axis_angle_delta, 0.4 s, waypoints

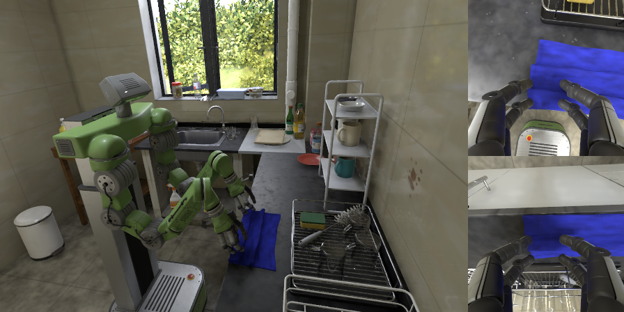R 535 -207 57, 48 -1 -88, 1 100 0, 43, tips 18 -29 146, 18 29 146, -18 29 147, -18 -29 147. L 535 37 57, 48 4 -87, 9 -100 0, 42, tips 19 29 147, 18 -29 147, -18 -29 146, -18 29 146. Camera 715 -945 739, -22 89 -40, 98 21 -5

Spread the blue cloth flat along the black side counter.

right position: 10.2 0.0 1.2; rotation: 0.07 1.00 0.01 3.2; gripper: 4.3; index: 0.0 0.0 0.0; middle: 0.0 0.0 0.0; ring: 0.0 0.0 0.0
left position: 10.2 0.0 1.3; rotation: -0.10 1.00 0.02 3.3; gripper: 4.2; thumb: 0.0 0.0 0.0; index: 0.0 0.0 0.0; middle: 0.0 -0.1 0.0; ring: 0.0 0.0 0.0
